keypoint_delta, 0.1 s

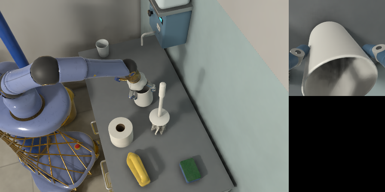R -8 1037 741, 21 94 26, 61 -34 72, 90, tips 0 -54 147, 46 24 147, -46 25 147. Camera 1161, 0 83 56, 100 0 0

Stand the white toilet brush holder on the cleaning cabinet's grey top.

R507504468511495511488504493t500508499i483494498m516494498
